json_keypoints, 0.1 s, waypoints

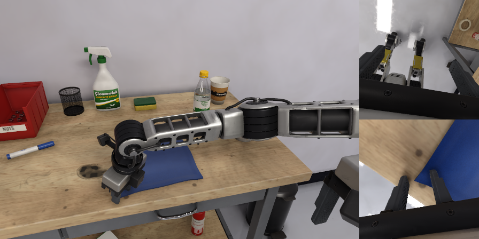R 624 -420 915, 17 -21 -96, -65 -76 5, 36. L 334 -65 1112, 0 0 -100, 0 -100 0, 110. Camera 596 43 1407, -22 -83 -51, -97 25 2
{"right": {"points": [603.0, -394.7, 1030.8, 642.1, -399.0, 913.9, 605.5, -441.8, 916.9]}, "left": {"points": [333.3, -64.6, 1231.6, 333.6, -129.7, 1111.7, 333.6, 0.3, 1111.5]}}

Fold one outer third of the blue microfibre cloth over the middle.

{"right": {"points": [604.2, -396.0, 1030.3, 642.0, -399.1, 913.0, 605.6, -441.9, 915.9]}, "left": {"points": [335.0, -65.4, 1230.9, 335.1, -130.4, 1110.9, 335.1, -0.4, 1110.9]}}
